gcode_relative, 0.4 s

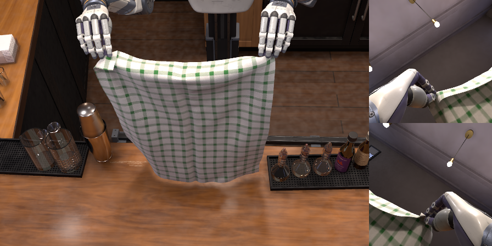R 843 -257 1691, 83 20 -53, 51 12 85, 0, tips 16 39 125, 23 50 126, 4 53 126, -13 47 122, -28 49 109. L 841 118 1691, 83 -18 -53, -52 11 -85, 0, tips 15 -41 124, 20 -49 125, 4 -51 126, -13 -46 121, -27 -49 109. Base. Camera 1639 40 2453, -61 -10 -79, -7 100 -7

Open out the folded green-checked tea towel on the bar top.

T1 G91 G1 X19.8 Y1.4 Z0.9 A0.1 B-1.3 C-1.8 S0.0
T2 G91 G1 X21.5 Y-0.6 Z1.5 A-0.2 B-1.3 C1.8 S0.4
